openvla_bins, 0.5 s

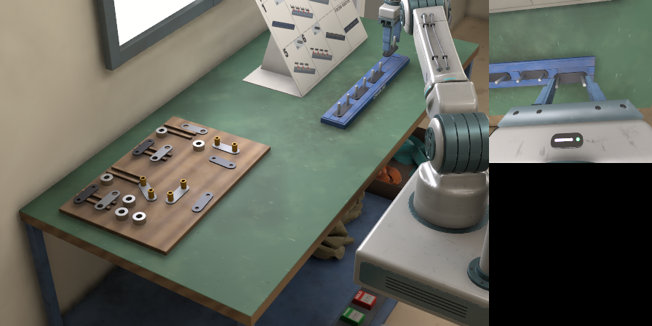R 412 -339 2147, 3 82 57, 52 -50 69, 58. Base. Camera 1058, -2 -82 -58

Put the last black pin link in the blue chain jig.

130 140 138 129 130 129 109 128 128 128
